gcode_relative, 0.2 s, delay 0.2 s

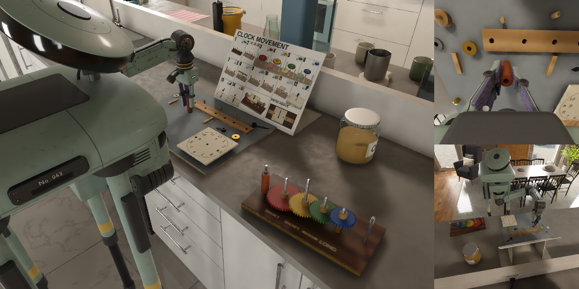R 602 311 58, 0 0 -100, 6 -100 0, 19. Base. Camera -66 -660 719, 51 62 -60, 75 -66 -5

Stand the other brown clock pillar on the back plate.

G91 G1 X-0.9 Y-1.8 Z13.8 A0.0 B0.0 C0.0 S10.4
